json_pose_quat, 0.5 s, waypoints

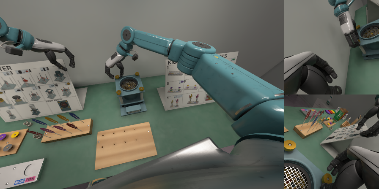R 598 -21 163, 0 0 -100, 11 99 0, 31, tips 15 24 124, 21 70 125, 4 70 126. L 634 189 253, 0 0 -100, -59 80 0, 19, tips 15 -30 125, 21 -64 126, 4 -64 125. Base. Head -19 53. Camera 154 -24 536, 57 -20 -80, -33 -95 0
{"right": {"position": [0.598, -0.021, 0.163], "rotation": [0.000, -0.053, -0.999, 0.001], "gripper": 0.031, "thumb": [0.015, 0.024, 0.124], "index": [0.021, 0.070, 0.125], "middle": [0.004, 0.070, 0.126]}, "left": {"position": [0.634, 0.189, 0.253], "rotation": [0.001, -0.313, 0.950, 0.000], "gripper": 0.019, "thumb": [0.015, -0.030, 0.125], "index": [0.021, -0.064, 0.126], "middle": [0.004, -0.064, 0.125]}, "base": [0.000, 0.000, 0.000], "head": [-0.331, 0.921]}

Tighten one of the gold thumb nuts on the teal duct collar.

{"right": {"position": [0.597, -0.022, 0.158], "rotation": [-0.002, 0.036, -0.999, -0.001], "index": [0.021, 0.070, 0.126]}, "left": {"rotation": [0.000, -0.312, 0.950, -0.001], "index": [0.021, -0.065, 0.126]}, "head": [-0.329, 0.921]}
